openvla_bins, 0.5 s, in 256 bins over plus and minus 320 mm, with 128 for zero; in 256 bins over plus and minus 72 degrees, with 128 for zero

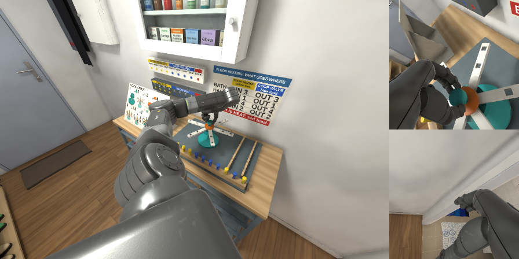R 572 29 10, -1 76 65, 90 -27 33, 96, tips 15 -12 123, 21 106 124, 4 106 125, -13 107 122, -28 104 102. L 91 -50 771, 0 76 65, 75 43 -50, 25, tips 16 -26 124, 24 -66 125, 6 -66 125, -10 -40 65, -21 -40 58. Base. Head 65 40. Camera 638, 0 -76 -65

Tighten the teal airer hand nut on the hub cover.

128 128 128 128 128 128 255 128 128 128 128 128 128 128 128 128 128 128 128 128 128 128 128 128 128 128 167 161 25 128 124 126 128 130 127 128 130 127 128 128 127 128 128 127 128 128 128 128 128
